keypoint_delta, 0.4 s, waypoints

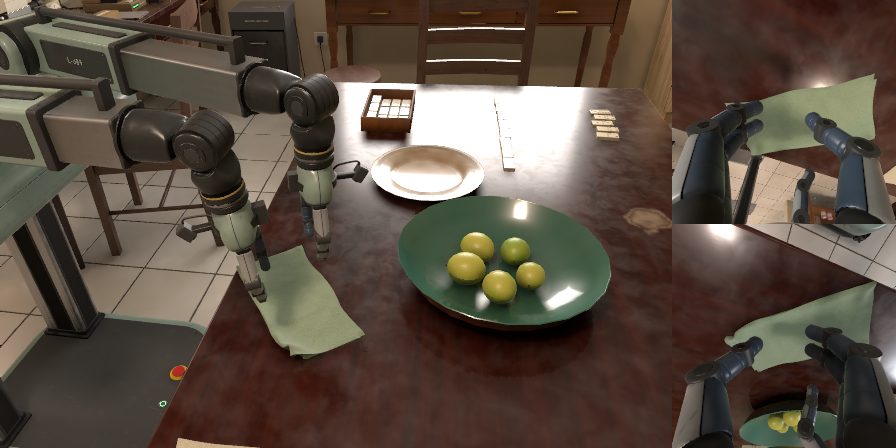R -144 540 627, 14 99 6, -19 -3 98, 46, tips 0 -32 145, 12 31 147, -12 31 147. L -55 540 720, -2 100 0, 19 0 -98, 46, tips 0 33 146, 12 -31 147, -12 -31 147. Camera 629, -3 58 82, 100 5 0

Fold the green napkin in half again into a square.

R515501533504499497473503497t500499500i500500500m500501500 L520504483499498491468498490t500500500i500499500m500499500
